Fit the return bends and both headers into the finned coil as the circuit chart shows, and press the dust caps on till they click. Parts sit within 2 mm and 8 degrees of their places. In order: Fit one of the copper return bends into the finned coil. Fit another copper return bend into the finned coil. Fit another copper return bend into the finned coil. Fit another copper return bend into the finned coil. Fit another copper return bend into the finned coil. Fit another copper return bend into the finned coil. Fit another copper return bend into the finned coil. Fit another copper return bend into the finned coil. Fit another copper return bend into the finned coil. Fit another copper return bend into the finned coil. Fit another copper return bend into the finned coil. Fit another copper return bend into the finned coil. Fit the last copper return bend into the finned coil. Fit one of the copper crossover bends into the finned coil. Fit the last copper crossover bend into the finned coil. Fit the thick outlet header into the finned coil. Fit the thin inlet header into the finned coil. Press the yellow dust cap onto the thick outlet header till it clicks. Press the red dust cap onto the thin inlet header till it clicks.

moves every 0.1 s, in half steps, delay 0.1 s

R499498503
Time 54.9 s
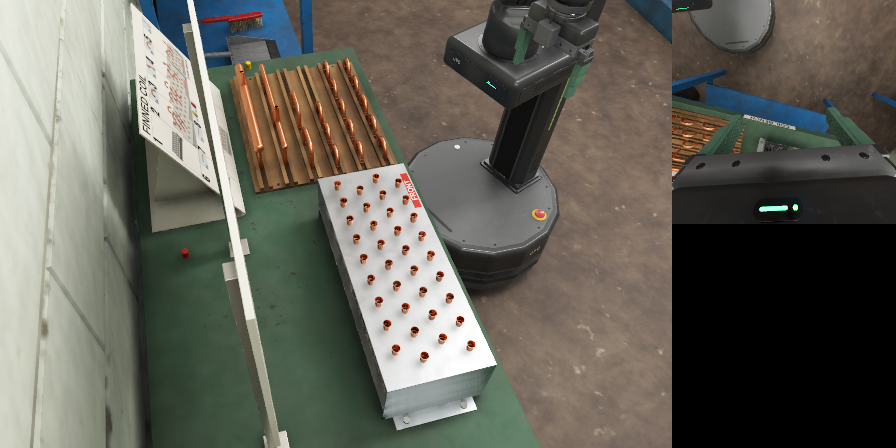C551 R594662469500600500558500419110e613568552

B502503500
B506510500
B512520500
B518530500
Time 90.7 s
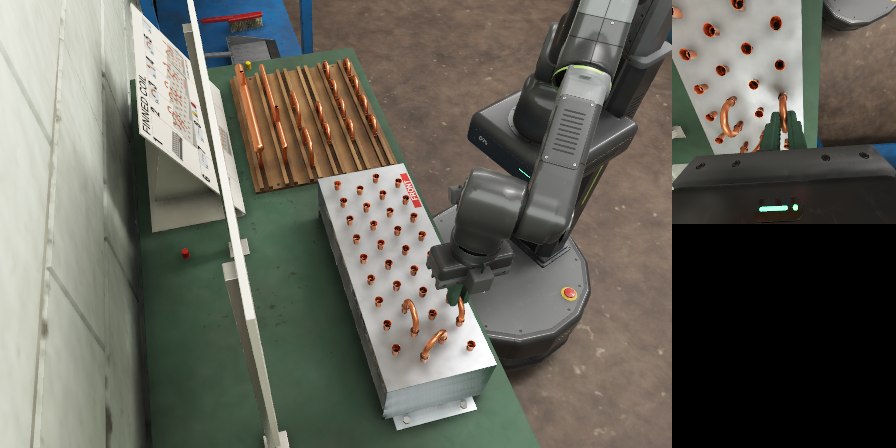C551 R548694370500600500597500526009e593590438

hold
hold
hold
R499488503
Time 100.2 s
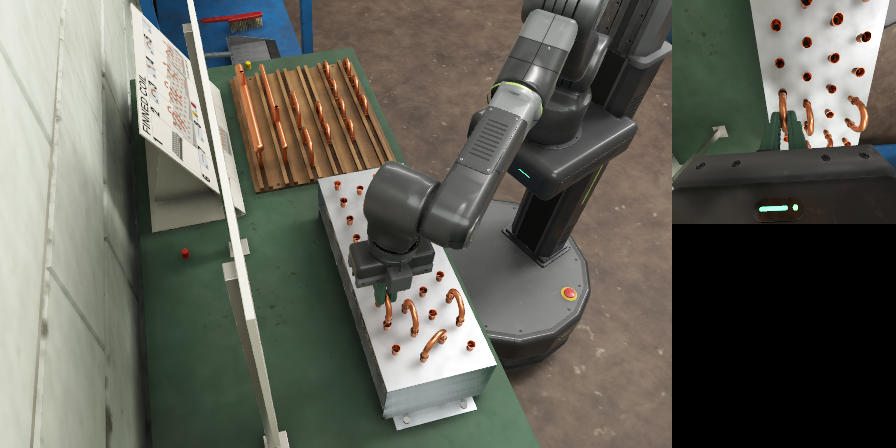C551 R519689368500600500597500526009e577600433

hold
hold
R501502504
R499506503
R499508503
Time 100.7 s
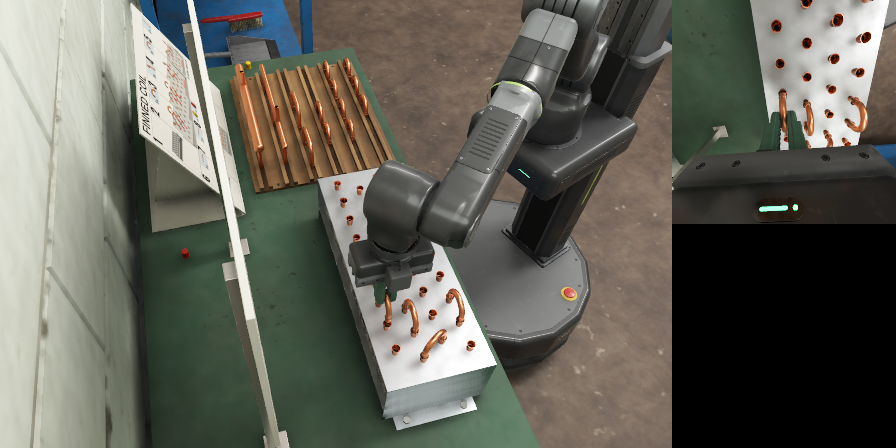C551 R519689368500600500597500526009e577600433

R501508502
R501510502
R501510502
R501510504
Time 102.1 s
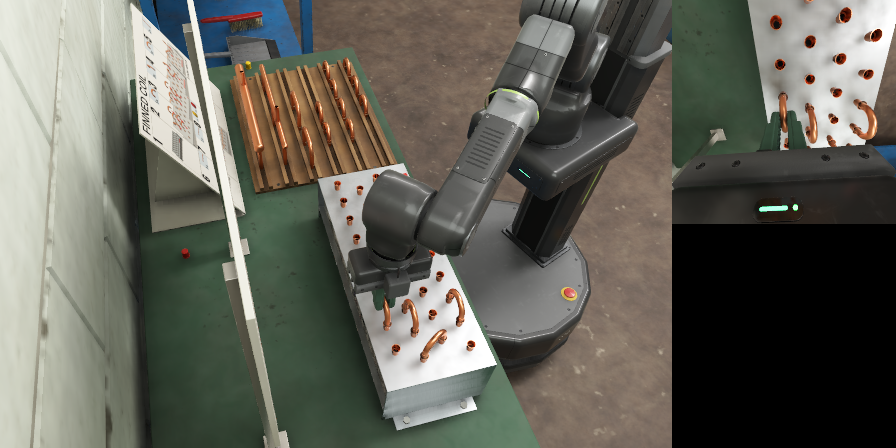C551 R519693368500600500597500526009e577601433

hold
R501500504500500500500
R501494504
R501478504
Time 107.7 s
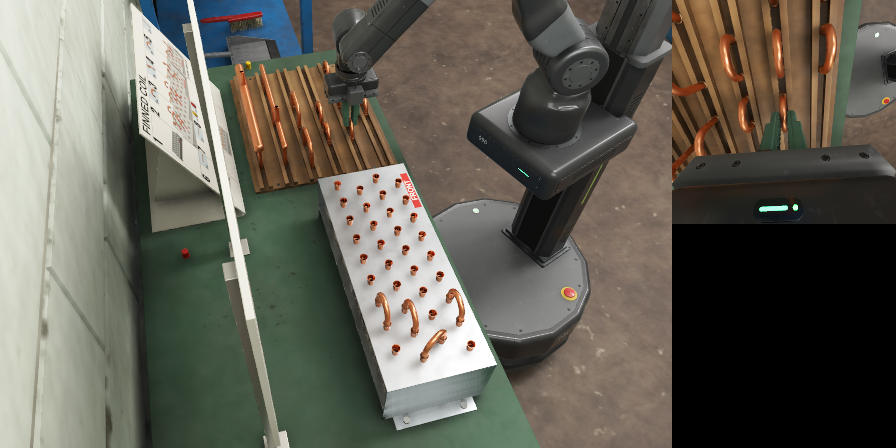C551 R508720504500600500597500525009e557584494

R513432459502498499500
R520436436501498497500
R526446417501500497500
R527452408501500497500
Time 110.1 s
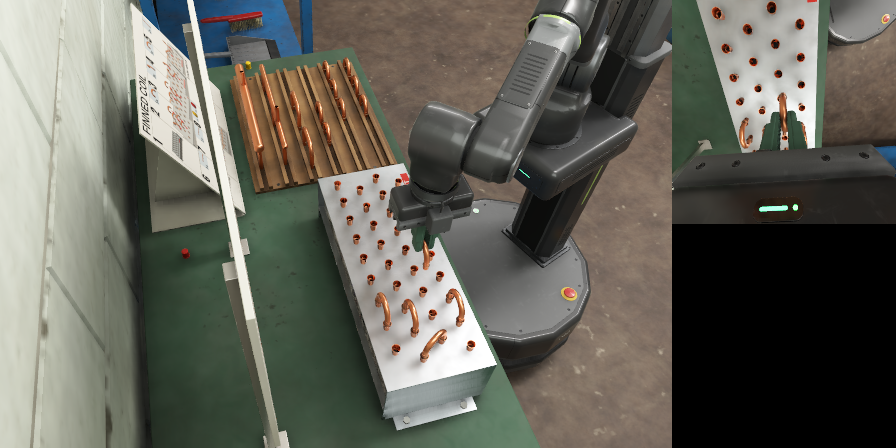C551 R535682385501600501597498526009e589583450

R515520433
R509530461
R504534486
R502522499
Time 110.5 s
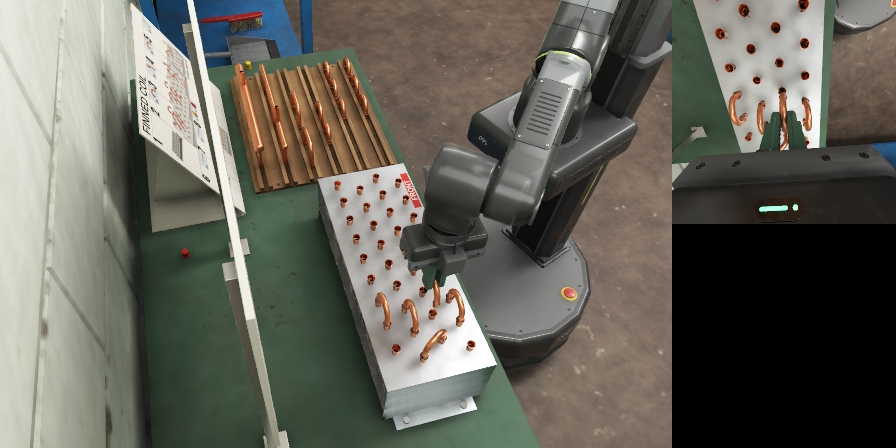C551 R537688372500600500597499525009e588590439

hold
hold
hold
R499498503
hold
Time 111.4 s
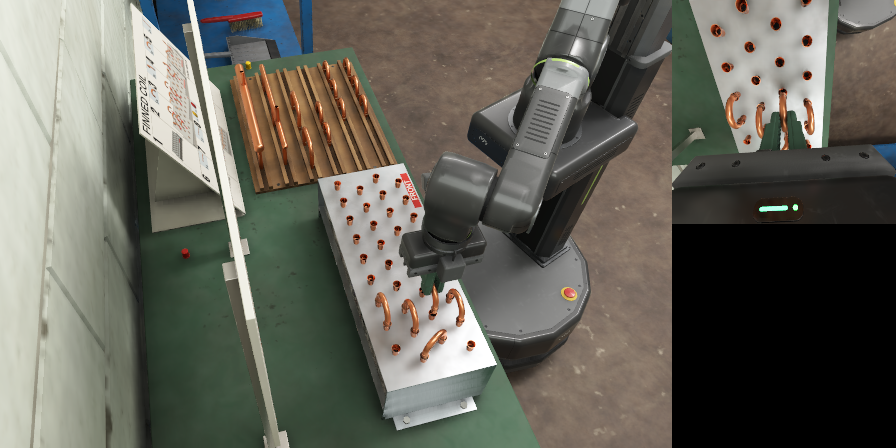C551 R537689372500600500597500525009e588590439

R501506502
R499508504
R499508504
R501510502
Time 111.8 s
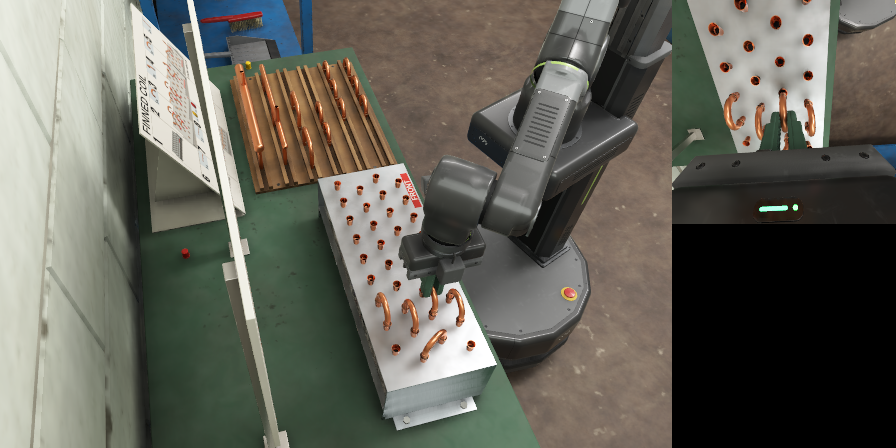C551 R537691372500600500597500525009e588591438

R501510502
R501512502
R500512500
hold
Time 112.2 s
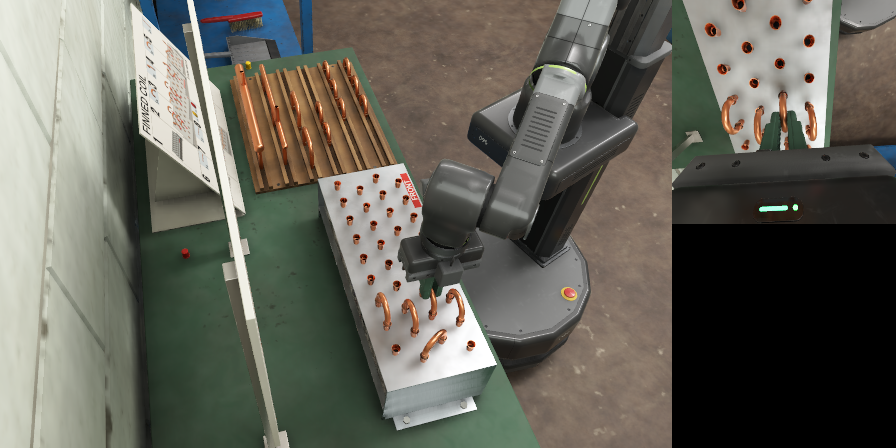C551 R537693373500600501597500525009e587592438

hold
R501498502500500500500
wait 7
R501498502500500500517
hold
hold
hold
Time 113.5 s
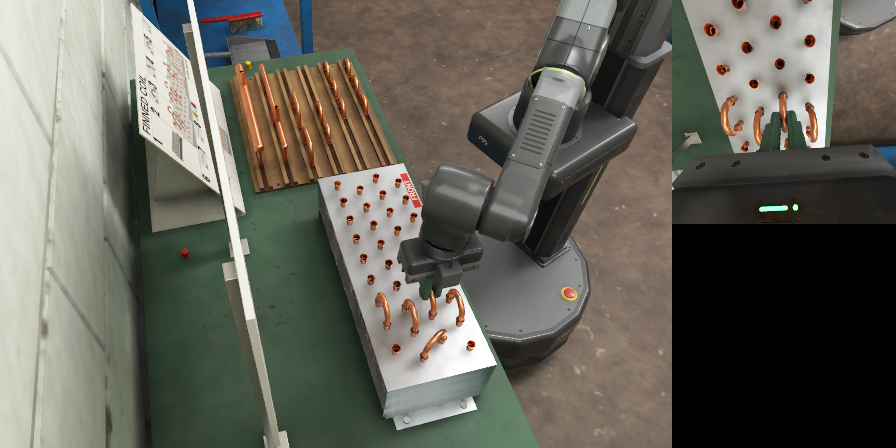C551 R537693373500600501597500525009e587592437

hold
hold
R501494504
R501480504498500501500
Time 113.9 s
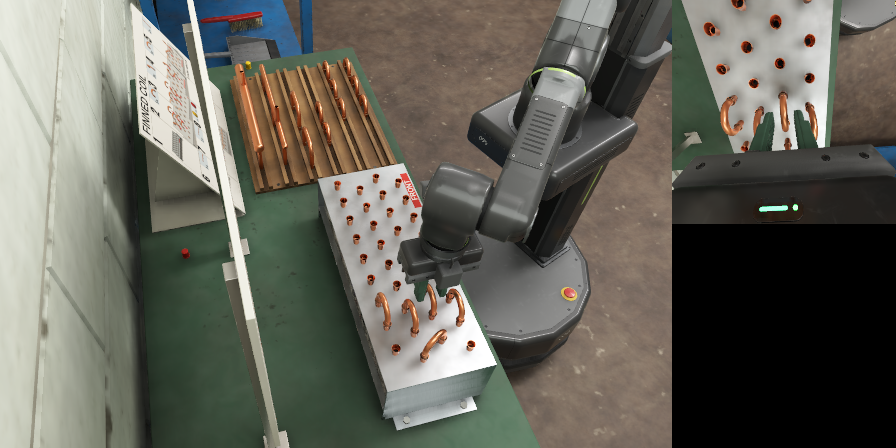C551 R537693372500600501597500525026e587592438

R497464510
R490460531
R480468558499500498500
R473484586
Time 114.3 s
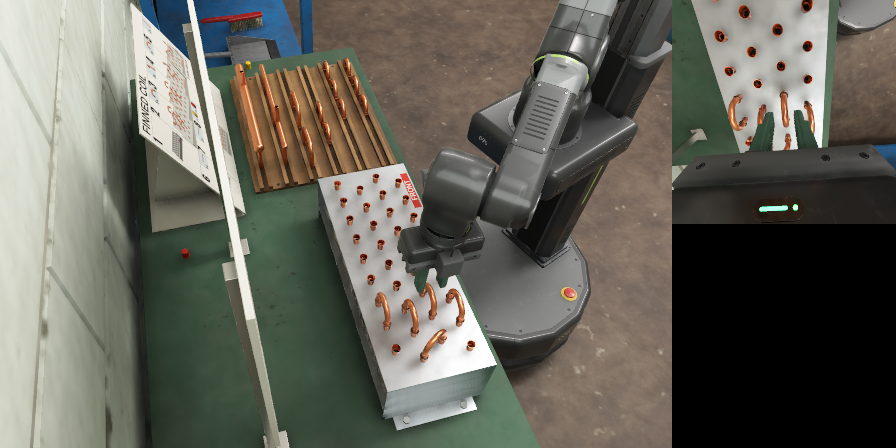C551 R536687377500600500597500525026e588587444

R468498601501500497500
R466506608
R466510608
R468512607500498500500
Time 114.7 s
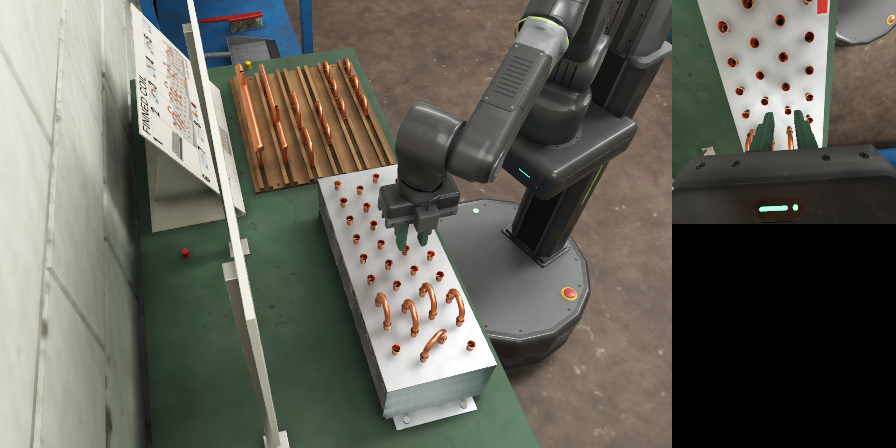C551 R529686395501600500597499525026e586583452

R467512605
R466514608502500499500
R466516608
R467516605
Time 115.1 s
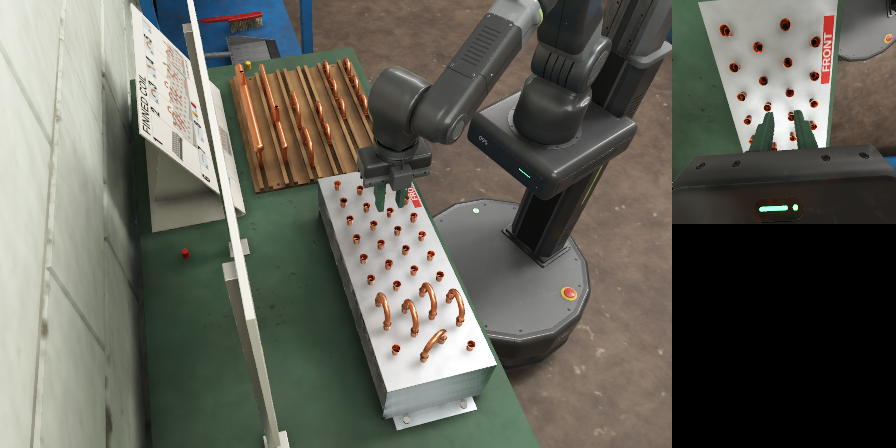C551 R521690421502600501597498526026e582578465

R467516605500500500500
R467518605
R467518605
R467518605
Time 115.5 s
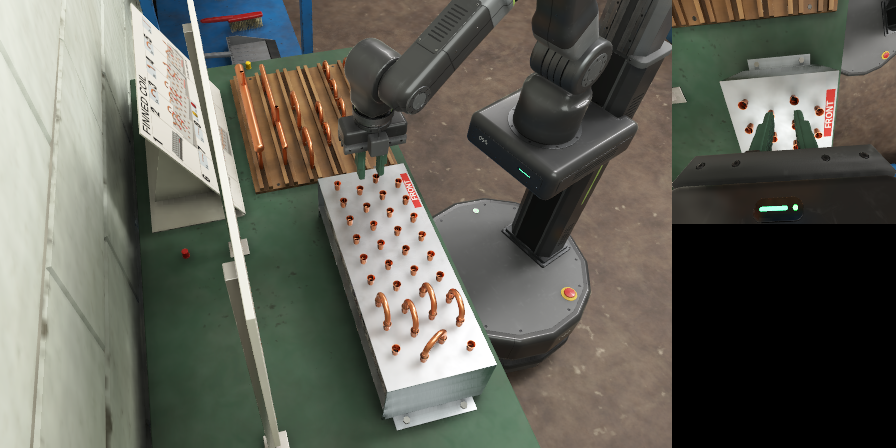C551 R515694440502600500597498526026e579577471

R465518606
R465520604501500502500
R466520603
R468524602
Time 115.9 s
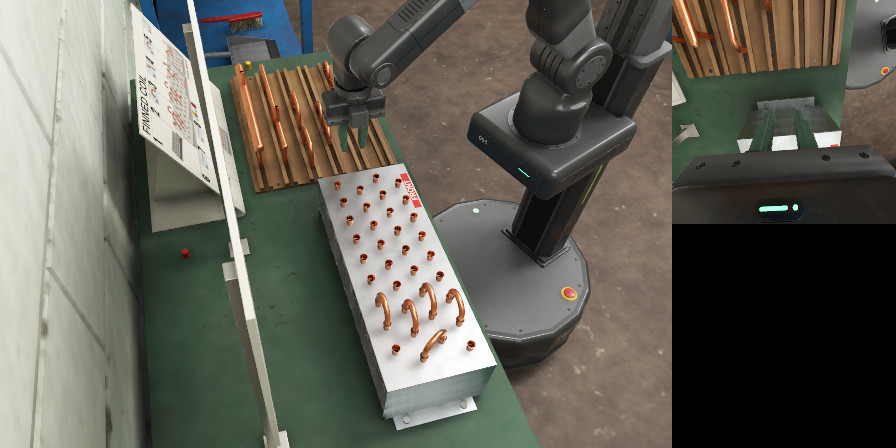C551 R506698465502600500597498526026e572578481

R468526602501500502500
R466526603
R468530601
R472540588501500504500
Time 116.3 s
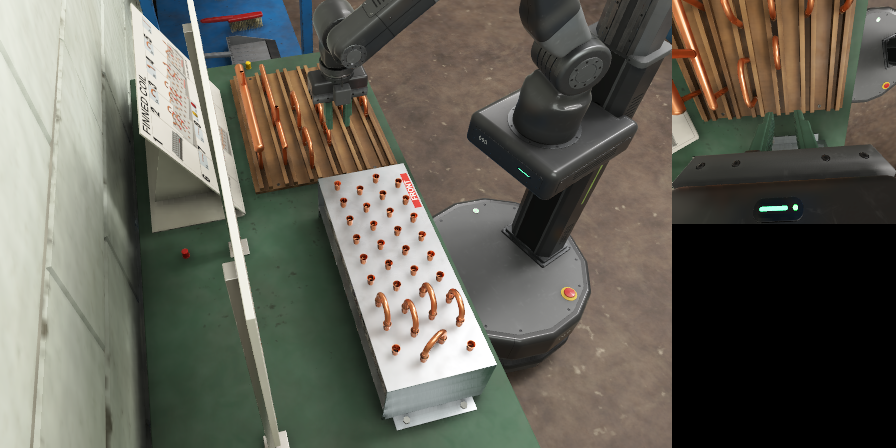C551 R499704488501600500597499526026e563581489

R479546571
R489546542
R498540518
R501522504
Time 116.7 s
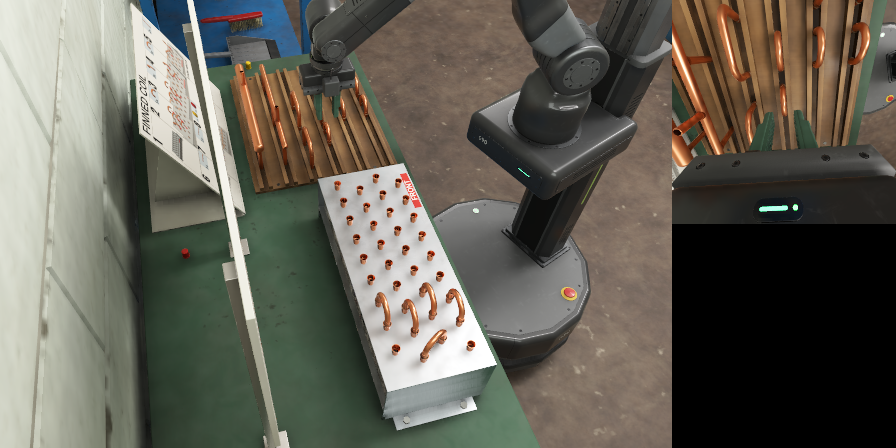C551 R495713500500600500597500526026e556585493

hold
hold
R504500499
R504510499
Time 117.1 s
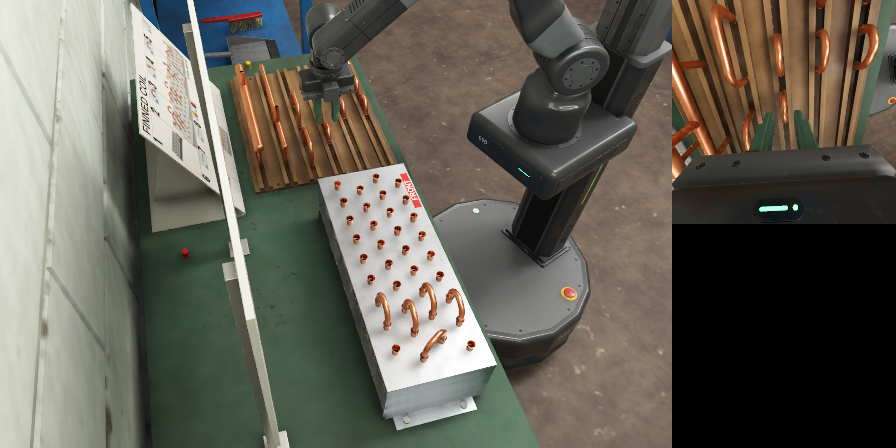C551 R494716501500600500597500526026e554587493

R502520499
R502524499
R502520499498500501474
R502514499
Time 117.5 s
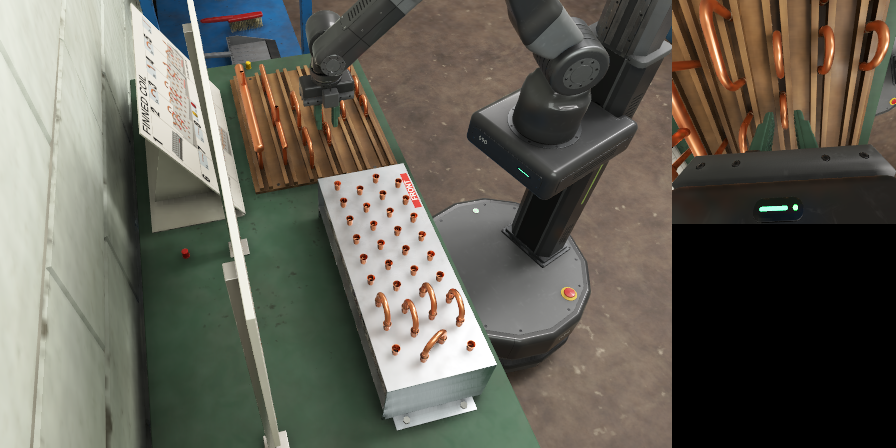C551 R495720501500600500597500526026e552589492

R502508499
hold
hold
hold
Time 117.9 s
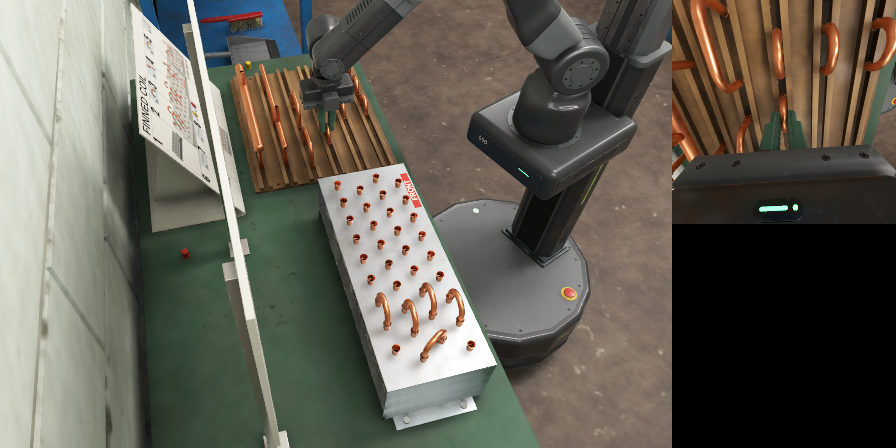C551 R494722501500600500597500526009e550590492

hold
hold
R502478499
R505458496
R512440479502500499500
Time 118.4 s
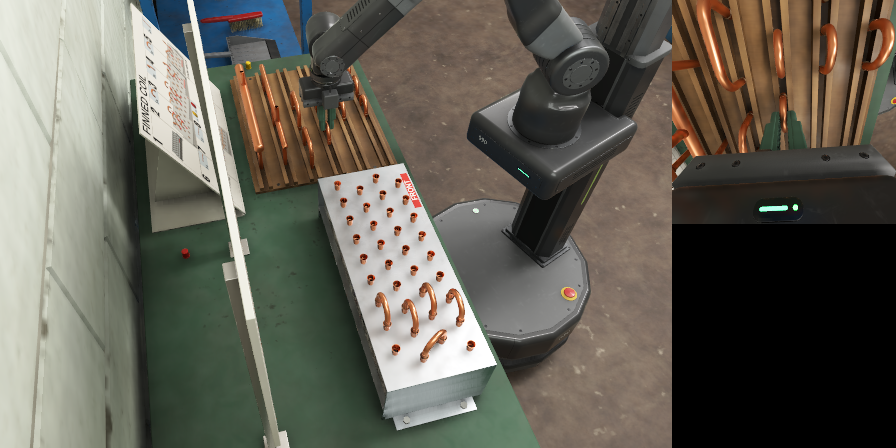C551 R495718500500600499597500526009e553587493

R516432456
R524434430501498497500
R531442413
R534450405501500497500
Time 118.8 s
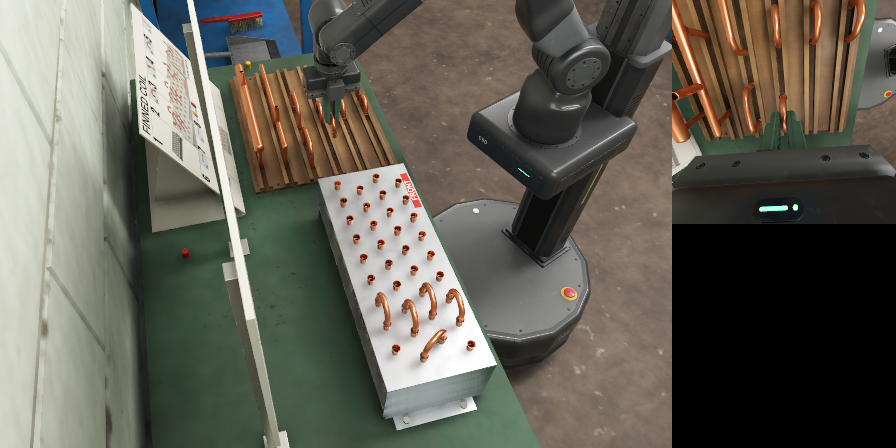C551 R498706489501600501596499527009e561582489

R534454403501500496500
R533458401
R533460401
R535462401501498497500
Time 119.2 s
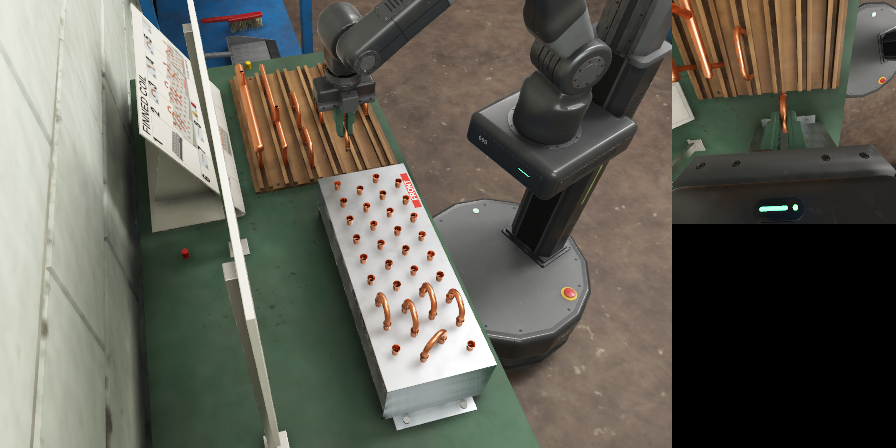C551 R505696468503600502596497527009e571578482

R535464401
R532466399499500498500
R532470398
R529474396
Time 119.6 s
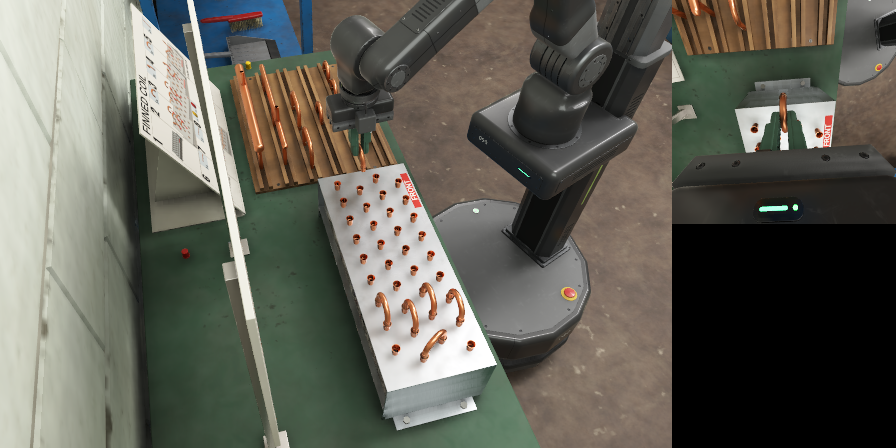C551 R512688444504600502596496527009e579576473

R527478395
R524480394498500501500
R521480393
R521484393497502503500
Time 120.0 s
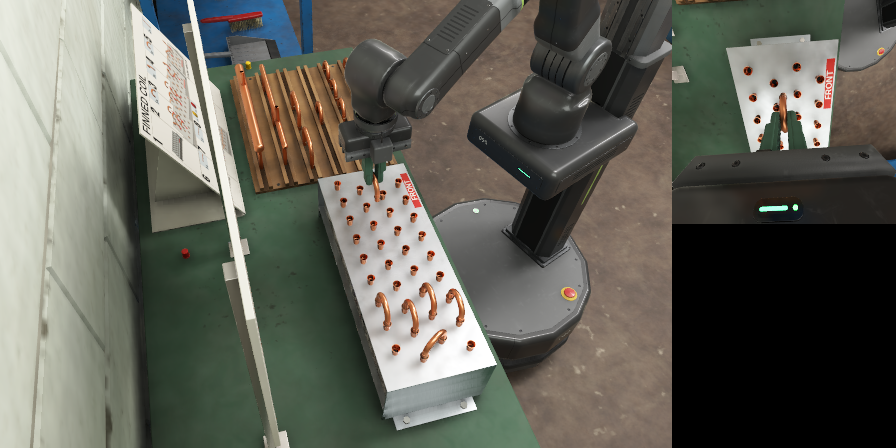C551 R517684420503600502596496527009e582579464

R521486393
R524488394
R522494395497500503500
R519506409497502503500
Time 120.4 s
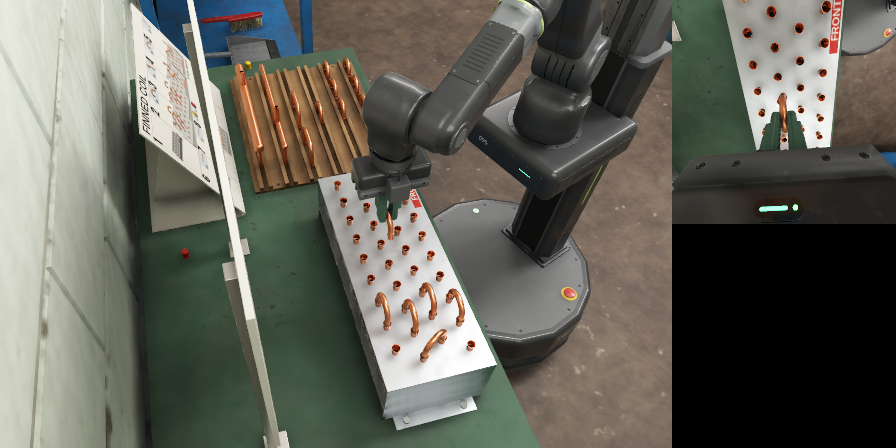C551 R521682400502600501596498526009e583582456

R514518427497502503500
R508530457
R505536483
R502524499
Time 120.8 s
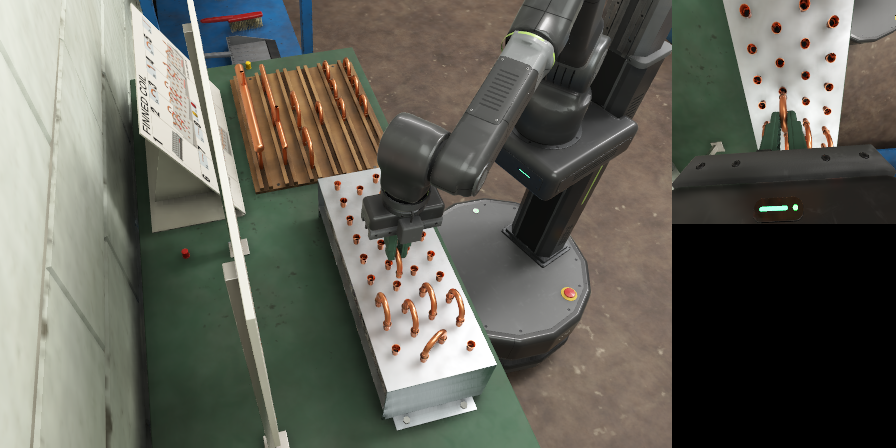C551 R524687386500600500597500525009e582587446

hold
hold
R501498502
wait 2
R499498504
hold
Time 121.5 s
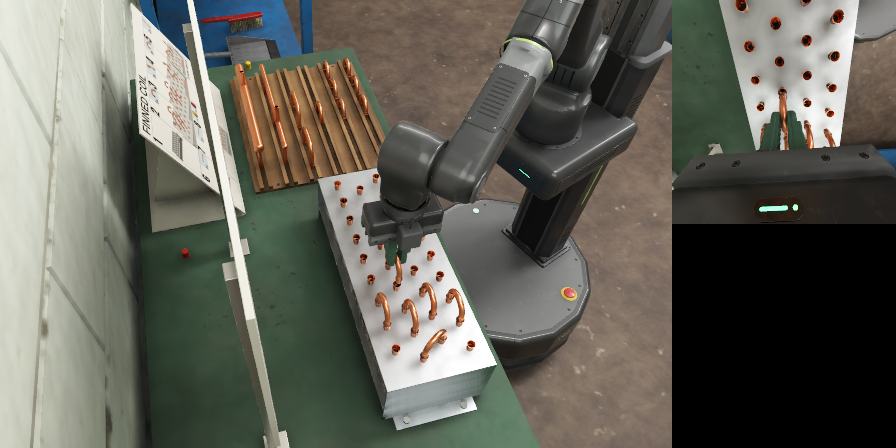C551 R524689386500600500597500525009e582588445

hold
hold
R501502502
R499506503
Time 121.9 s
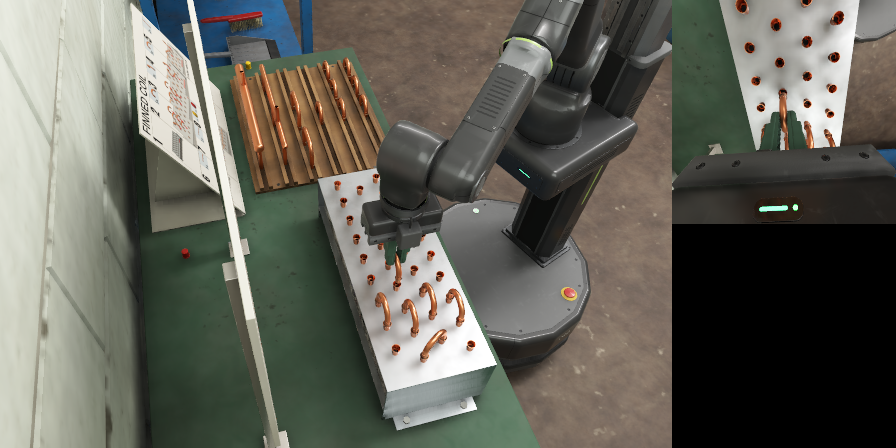C551 R524689386500600500597500525009e582588445

R499508503
R499510503
R501510502
R501510502
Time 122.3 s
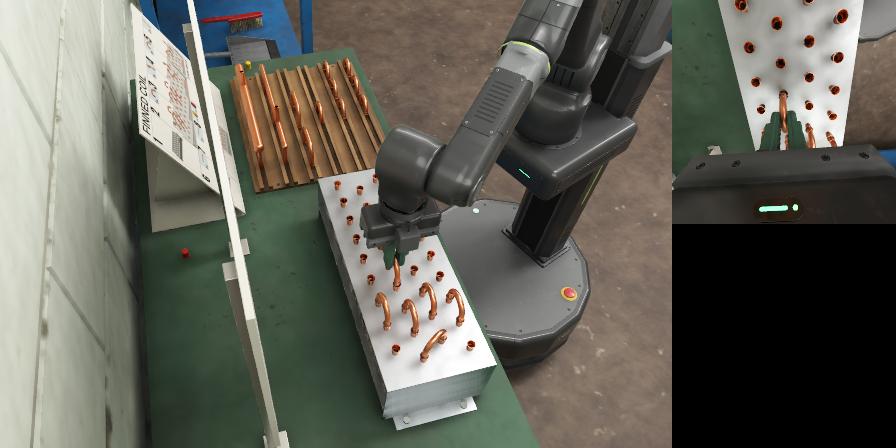C551 R523692386500600500597500525009e581589444

R501508502
R501510502
R501506502
R501502502
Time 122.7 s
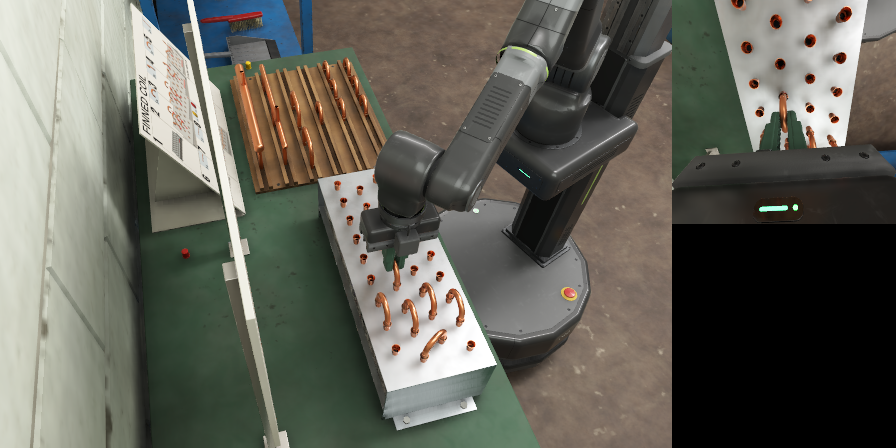C551 R523694386500600500597500525009e581590444

hold
hold
R501498502
hold
hold
hold
R501498502500500500517
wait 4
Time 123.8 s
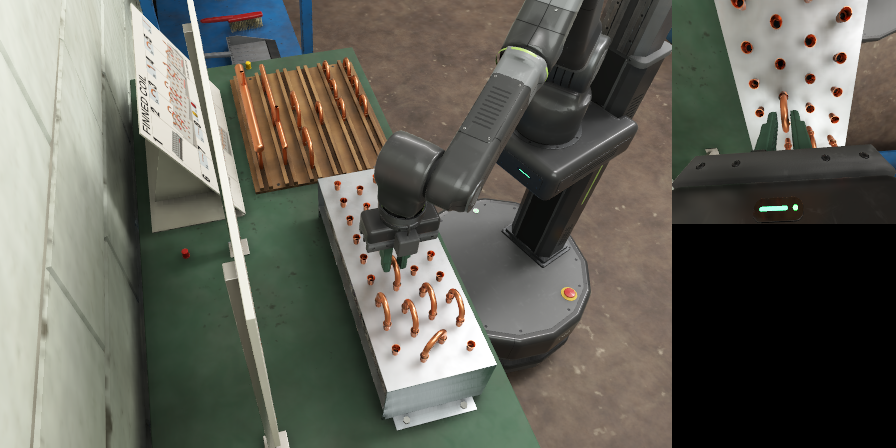C551 R523694386500600500597500525026e581590444

hold
R501492502
R501478504
R501466515
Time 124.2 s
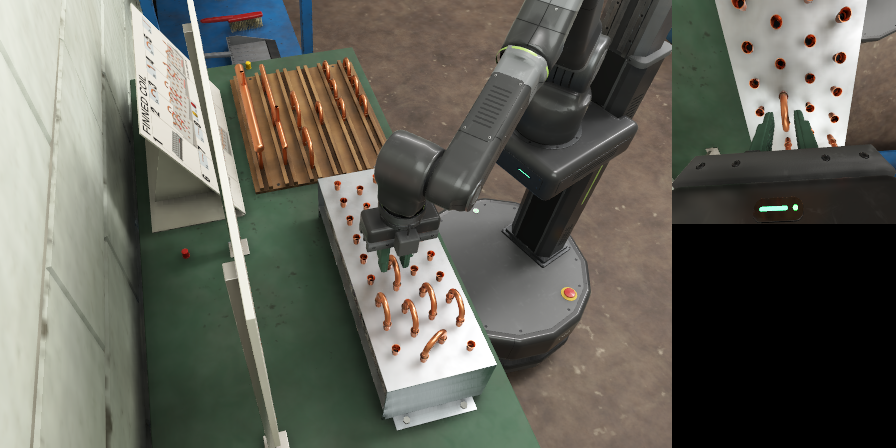C551 R523693386500600500597500525026e581590444

R498464537
R497472563
R495488587501500497500
R496502601
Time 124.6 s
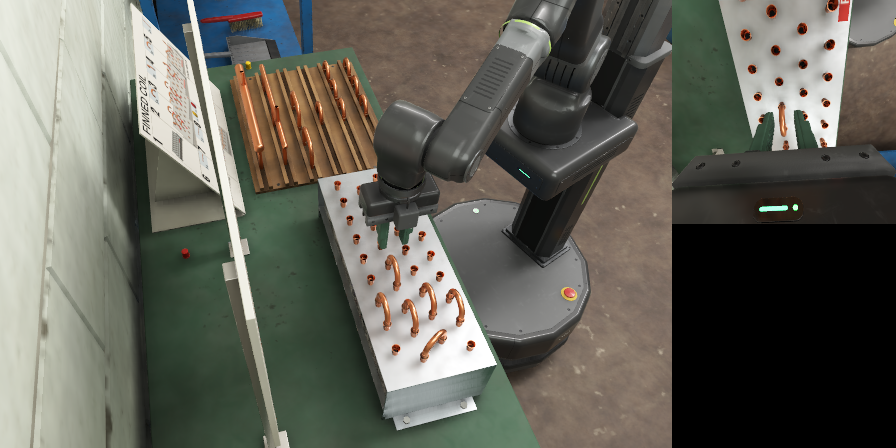C551 R523686395500600500597500525026e583585450

R494508608
R494510610
R496512609500498500500
R496514608
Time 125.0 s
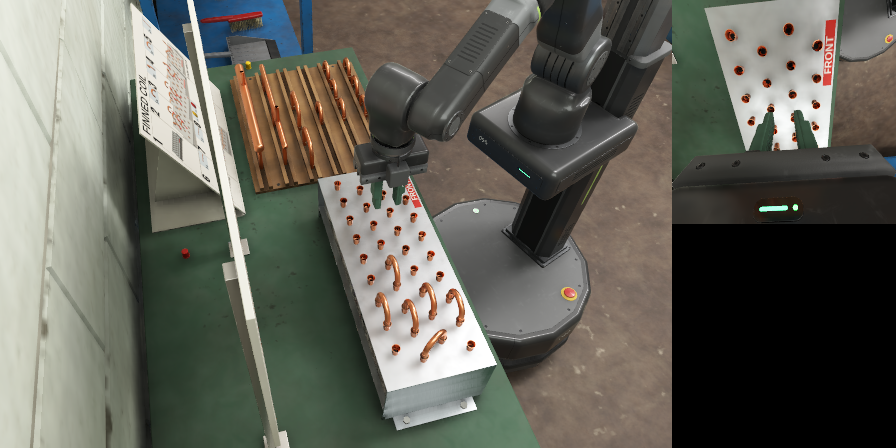C551 R522689421501600500597499526026e584577465

R495516606
R495516606
R496516608
R496514608
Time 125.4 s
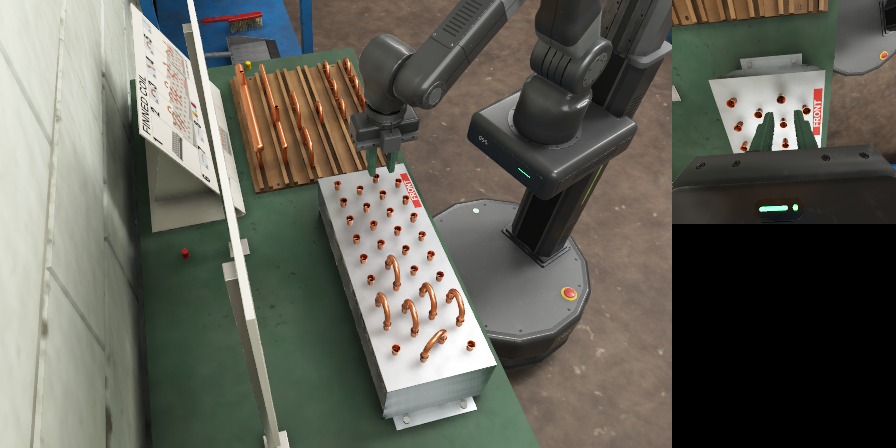C551 R520693444501600500596499526026e584574474

R496516608
R496516608
R497516605
R497516605
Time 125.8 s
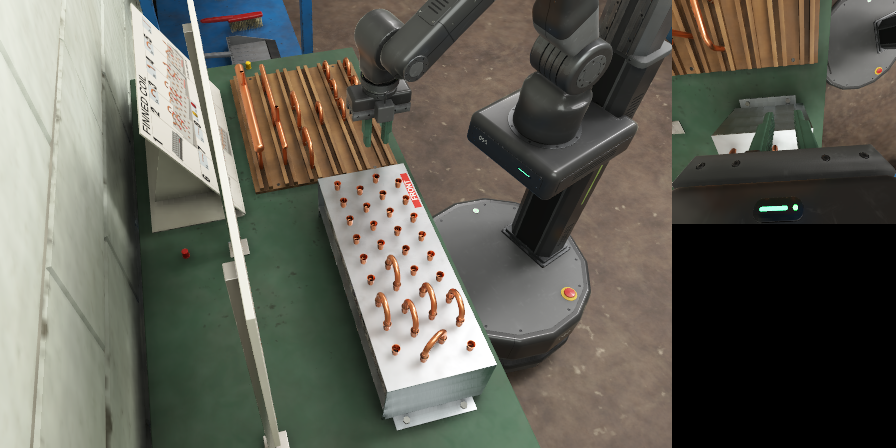C551 R519696467501600500596499526026e583573483

R497516605
R496516608
R495516606
R495518606
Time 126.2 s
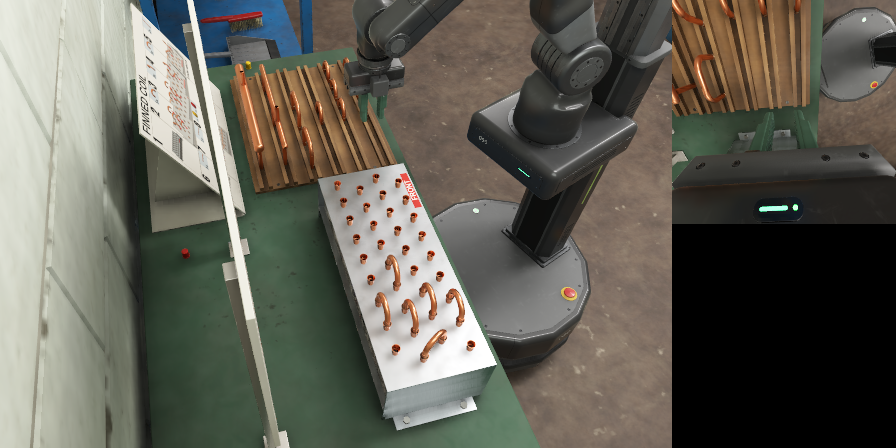C551 R518700490501600500596499526026e579573491

R497520605
R497522605501502502500
R497524605
R497528599
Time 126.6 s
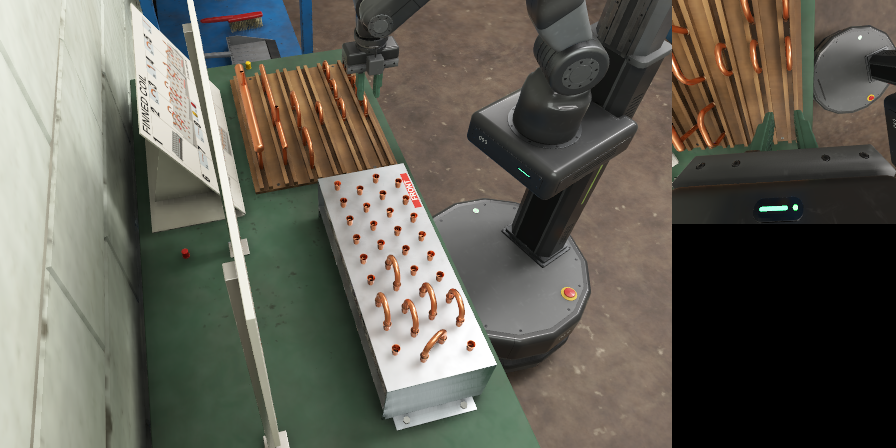C551 R517705513501600499597499526026e574574500

R496538586503500501500
R496544567
R498544537501500502500
R500534513
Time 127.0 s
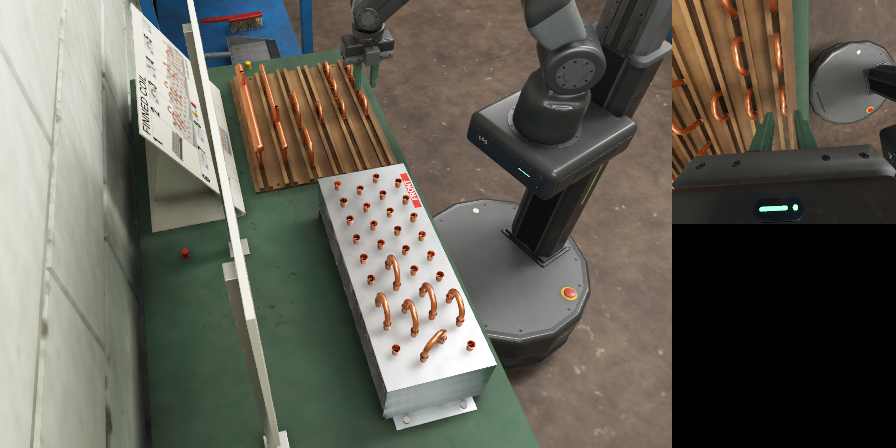C551 R517714527500600499597500526026e565579507

R503516501
R502504499
hold
hold
hold
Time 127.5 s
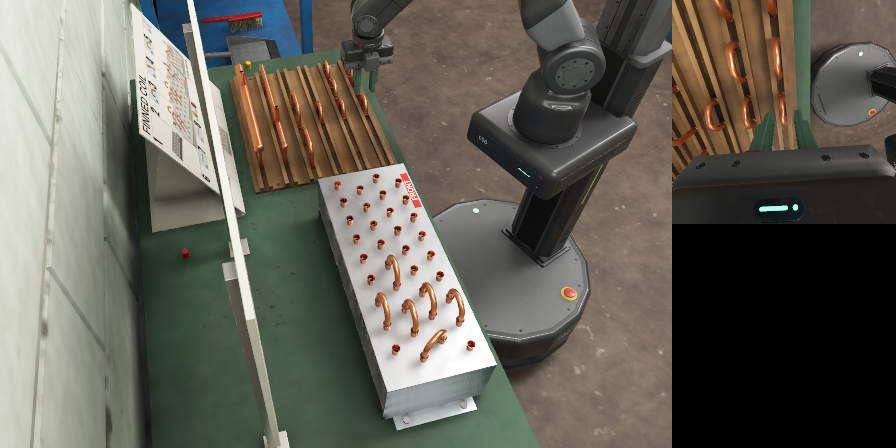C551 R517716527500600500597500526026e563580507

hold
R503498497
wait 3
R501502496
R499506492
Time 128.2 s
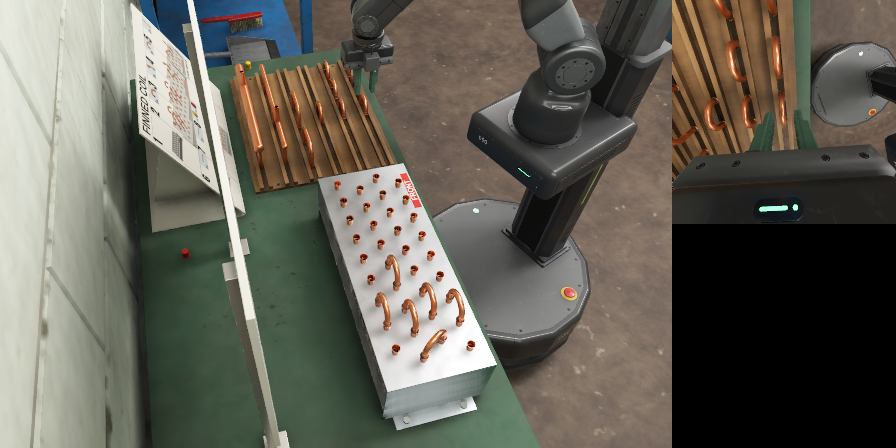C551 R517716527500600500597500526026e563580507

R502514493
R503520497
R501522497
R501518497500500500474
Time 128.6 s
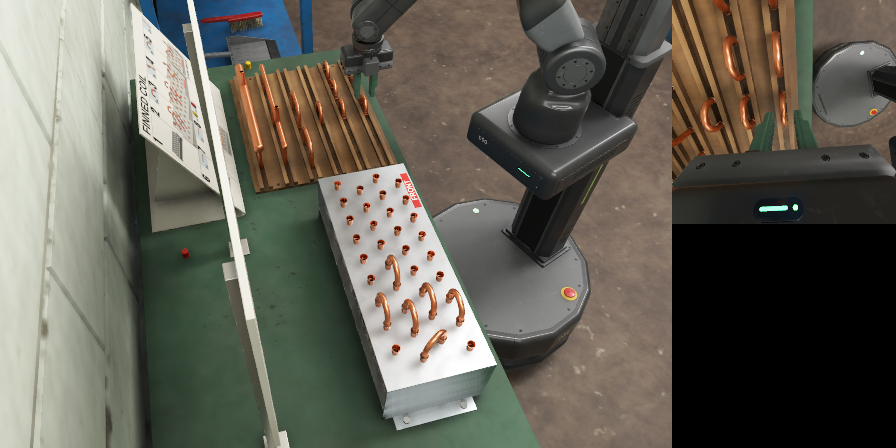C551 R516720526500600500597500525026e560582507

R502510499
R502504499
R502502499
hold
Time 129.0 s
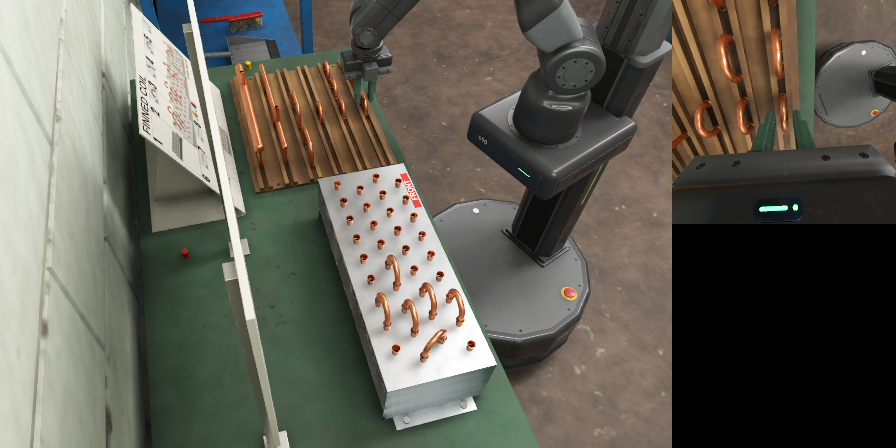C551 R516722526500600500597500525009e559583507

hold
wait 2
R502482499
R502464495
R505446479502504499500
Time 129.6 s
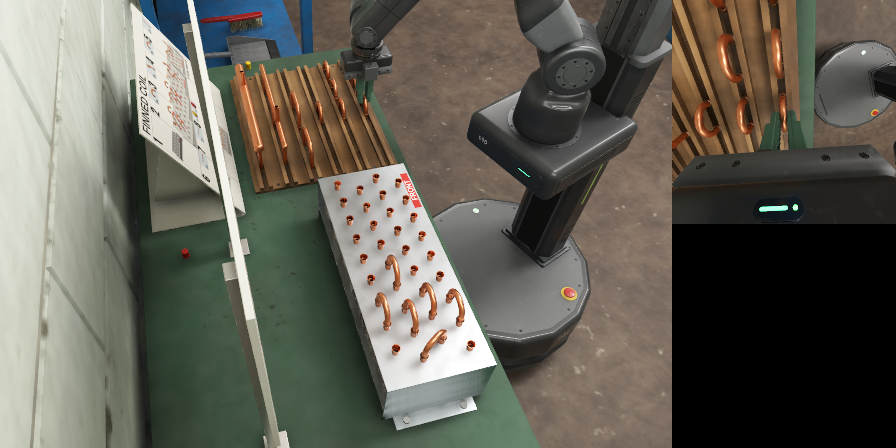C551 R516720526500600500597500525009e562581506

R506438458502508499500
R510444431500516500500
R514456412500520500500
R514462402500522500500
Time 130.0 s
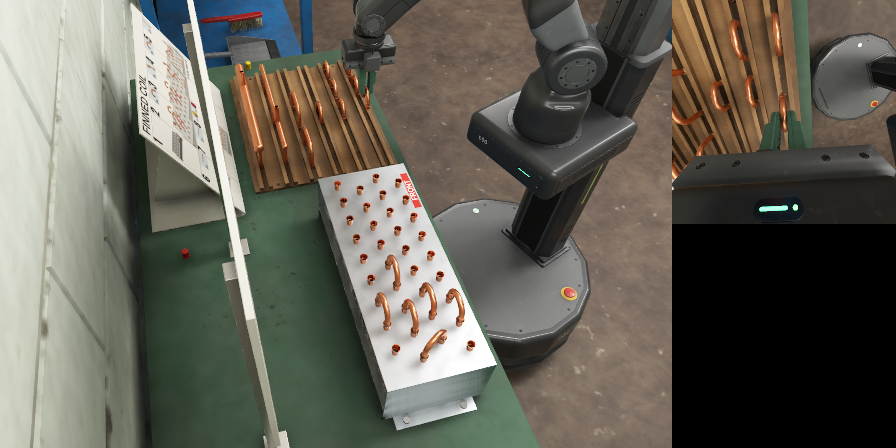C551 R518708515500600501599500517009e573575499

R513464400498522501500
R515466399497524499500
R515468399497524499500
R515470397498522501500
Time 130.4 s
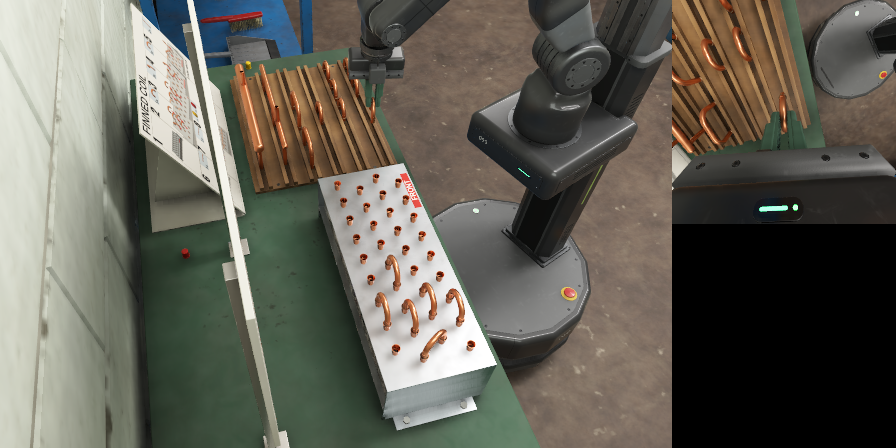C551 R520702496500600501600500502009e580572493

R515472397498522501500
R513472398498524501500
R513472398498524501500
R515472397498524501500
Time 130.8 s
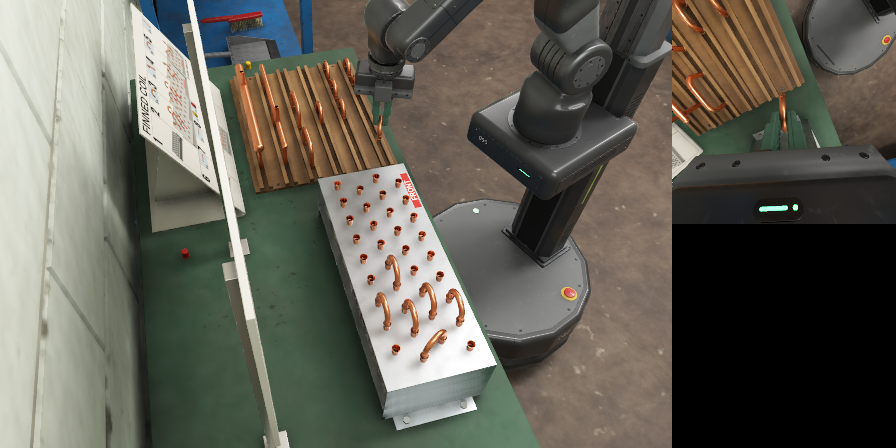C551 R523695472499600500599501483009e588570485

R515472397497524499500
R515474399497522499500
R517476398498522501500
R518478396500524500500
